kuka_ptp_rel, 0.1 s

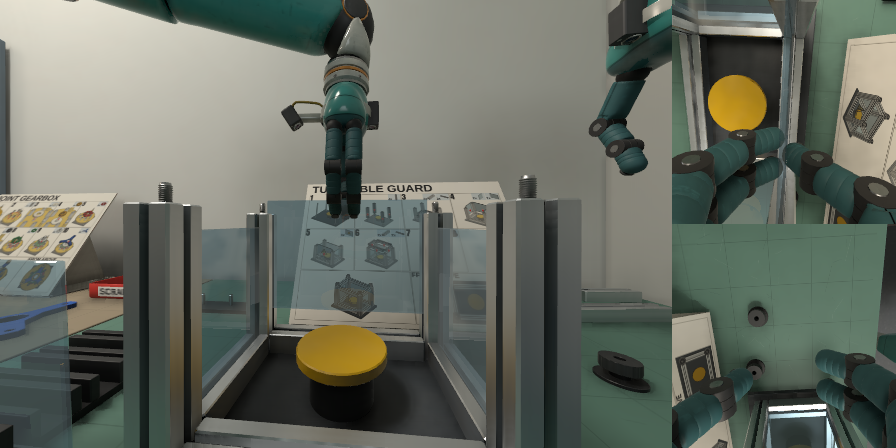R joints 138 89 -90 111 -62 98 52, 420 -274 240, -1 -1 -100, -100 0 1, 43, tips 0 -30 145, 12 30 146, -12 30 147. L joints 135 46 -90 88 -60 89 68, 476 25 196, -6 1 -100, 100 0 -6, 0, tips 0 8 145, 12 -8 146, -12 -8 146. Torso joints 420. Base. Head 6 0. Camera 191 9 174, 100 10 0, 10 -100 0

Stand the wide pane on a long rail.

R: PTP_REL {A1 0.03, A2 -0.04, A3 0.02, A4 -0.14, A5 0.00, A6 0.06, A7 -0.08}
R: GRIP(43.8)
L: PTP_REL {A1 -0.19, A2 -0.13, A3 -0.08, A4 0.03, A5 -0.20, A6 -0.24, A7 0.05}
